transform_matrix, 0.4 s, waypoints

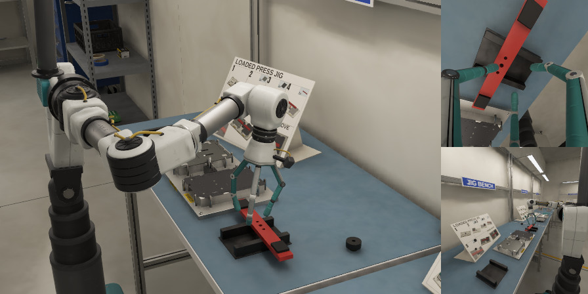R 397 -501 935, -17 1 -99, -99 4 17, 70, tips 0 -42 199, 36 21 200, -35 21 199. Base. Camera -158 -1678 1693, 34 85 -40, 92 -39 -3
matrix: -0.041 -0.985 -0.166 0.397 -0.999 0.039 0.014 -0.501 -0.008 0.167 -0.986 0.935; gripper: 0.070; thumb: 0.000 -0.042 0.199; index: 0.036 0.021 0.200; middle: -0.035 0.021 0.199
base: 0.000 0.000 0.000

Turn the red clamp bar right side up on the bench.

matrix: -0.037 -0.881 -0.471 0.424 -0.999 0.031 0.021 -0.500 -0.004 0.471 -0.882 0.931; gripper: 0.069; thumb: 0.000 -0.041 0.199
